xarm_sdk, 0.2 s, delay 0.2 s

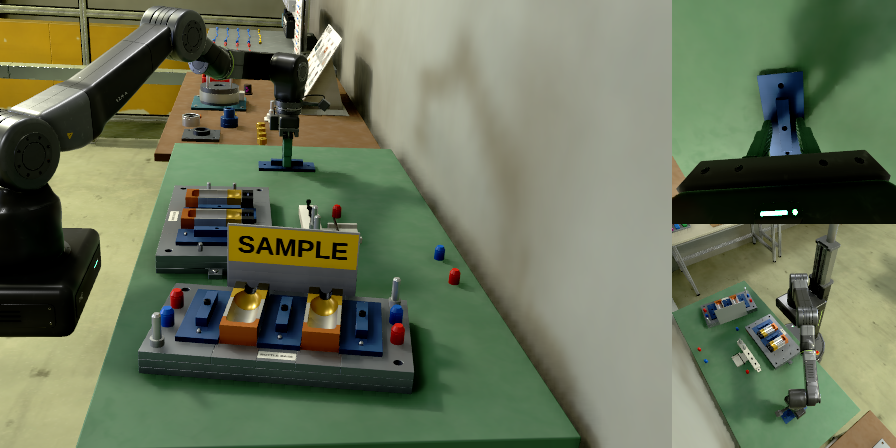R 541 590 882, 0 0 -100, -1 -100 0, 34. Base. Camera 423 -1146 1412, 13 92 -37, 99 -12 6
arm.set_servo_cartesian([541.1, 590.4, 882.2, 179.9, 0.0, -0.5])
arm.set_gripper_position(261)
base.move(0.0, 0.0, 0.0)

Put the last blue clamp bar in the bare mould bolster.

arm.set_servo_cartesian([541.5, 590.6, 882.0, 179.8, 0.1, 0.0])
arm.set_gripper_position(0)
base.move(-0.1, 0.0, 0.0)
